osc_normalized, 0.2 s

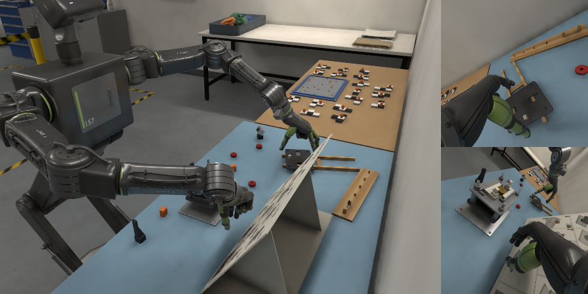R 576 -48 73, 0 0 -100, -10 99 0, 31, tips 15 24 125, 24 70 125, 6 69 125, -10 40 66, -21 39 59. L 619 405 67, 0 0 -100, -93 -37 0, 96, tips 15 12 123, 24 -106 124, 6 -106 126, -10 -40 66, -22 -39 60. Base. Camera 882 -639 673, -43 76 -50, 88 48 -2

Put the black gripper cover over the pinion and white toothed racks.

[0.000, 0.000, 0.000, 0.000, 0.000, 0.000, 0.36, 0.000, 0.000, 0.000, 0.000, 0.000, 0.000, 0.000, 0.000, 0.000, 0.000, 0.000, 0.000, 0.000, 0.000, 0.000, 0.020, 0.036, -0.030, 0.000, 0.000, 0.000, -1.00, 0.000, 0.000, 0.000, 0.000, 0.000, 0.000, 0.000, 0.000, 0.000, 0.000, 0.000, 0.000, 0.000, 0.000, 0.000, 0.000, 0.000, 0.000]
